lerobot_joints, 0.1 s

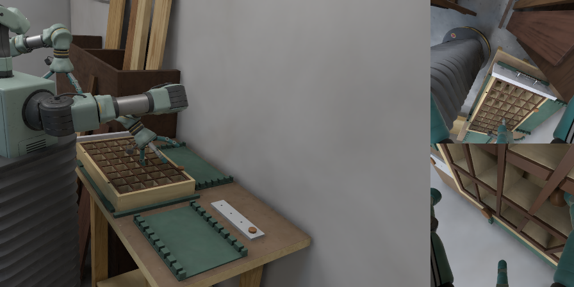R joints 99 34 -121 120 -164 138 169, 455 -316 90, 19 -69 -70, 74 57 -36, 142, tips 0 -95 138, 83 48 138, -82 48 139. L joints 101 43 -75 109 -127 138 44, 445 211 264, 0 -1 -100, 89 45 0, 142, tips 0 109 127, 95 -55 129, -95 -55 129. Torso joints 389. Base. Camera -691 -1046 715, 85 38 -37, 44 -89 11
{"right_j1.pos": 98.8, "right_j2.pos": 34.1, "right_j3.pos": -120.6, "right_j4.pos": 120.2, "right_j5.pos": -164.2, "right_j6.pos": 137.6, "right_j7.pos": 168.9, "right_grip.pos": 100, "right_thumb_x.pos": 0.0, "right_thumb_y.pos": -95.2, "right_thumb_z.pos": 138.0, "right_index_x.pos": 83.3, "right_index_y.pos": 47.9, "right_index_z.pos": 137.9, "right_middle_x.pos": -82.2, "right_middle_y.pos": 47.8, "right_middle_z.pos": 138.5, "left_j1.pos": 100.8, "left_j2.pos": 43.2, "left_j3.pos": -75.0, "left_j4.pos": 109.1, "left_j5.pos": -127.2, "left_j6.pos": 137.9, "left_j7.pos": 43.5, "left_grip.pos": 100, "left_thumb_x.pos": 0.0, "left_thumb_y.pos": 109.2, "left_thumb_z.pos": 127.0, "left_index_x.pos": 94.9, "left_index_y.pos": -54.9, "left_index_z.pos": 129.0, "left_middle_x.pos": -94.9, "left_middle_y.pos": -54.8, "left_middle_z.pos": 129.0, "t1.pos": 389.4, "forward.pos": 0.0, "left.pos": 0.0, "turn_left.pos": 0.0}

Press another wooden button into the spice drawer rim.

{"right_j1.pos": 99.1, "right_j2.pos": 34.0, "right_j3.pos": -121.0, "right_j4.pos": 120.1, "right_j5.pos": -164.4, "right_j6.pos": 137.9, "right_j7.pos": 168.9, "right_grip.pos": 100, "right_thumb_x.pos": 0.0, "right_thumb_y.pos": -95.4, "right_thumb_z.pos": 137.9, "right_index_x.pos": 69.4, "right_index_y.pos": 39.9, "right_index_z.pos": 144.8, "right_middle_x.pos": -81.6, "right_middle_y.pos": 47.7, "right_middle_z.pos": 138.6, "left_j1.pos": 100.8, "left_j2.pos": 43.2, "left_j3.pos": -75.0, "left_j4.pos": 109.1, "left_j5.pos": -127.2, "left_j6.pos": 137.9, "left_j7.pos": 43.6, "left_grip.pos": 100, "left_thumb_x.pos": 0.0, "left_thumb_y.pos": 109.3, "left_thumb_z.pos": 126.9, "left_index_x.pos": 95.7, "left_index_y.pos": -55.5, "left_index_z.pos": 128.0, "left_middle_x.pos": -95.7, "left_middle_y.pos": -55.4, "left_middle_z.pos": 128.0, "t1.pos": 389.4, "forward.pos": 0.0, "left.pos": 0.0, "turn_left.pos": 0.0}
